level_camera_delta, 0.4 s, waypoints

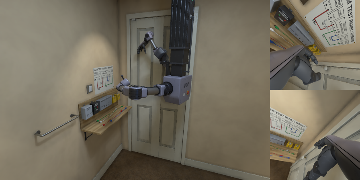R 83 -29 1784, 0 100 0, -76 0 65, 96, tips 15 -12 123, 26 105 124, 5 106 125, -16 106 122, -40 102 103. L -104 304 1523, 37 0 93, 74 -60 -30, 15, tips 15 -25 124, 22 -67 126, 5 -43 75, -11 -40 66, -27 -38 60. Base. Camera 1532, 0 24 97, 100 0 0

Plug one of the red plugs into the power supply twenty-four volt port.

R500500500 L464512492552474413499t499499500i500500500m500500500r500500500l500500500 B500500500
